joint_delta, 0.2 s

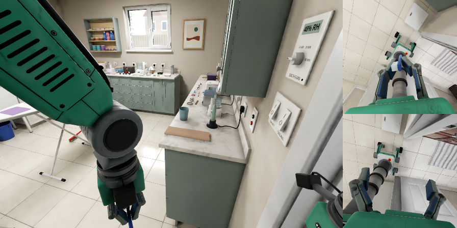R joints 170 -1 27 140 -7 -31 33, 284 -163 224, 0 0 -100, 0 -100 0, 116. L joints 170 -2 26 140 -6 -30 74, 287 167 221, 0 0 -100, 68 -73 0, 9. Torso joints 370. Base. Camera 130 26 547, 87 26 -42, 28 -96 0

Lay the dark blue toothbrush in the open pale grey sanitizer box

L500500500500500500500491 B500564500
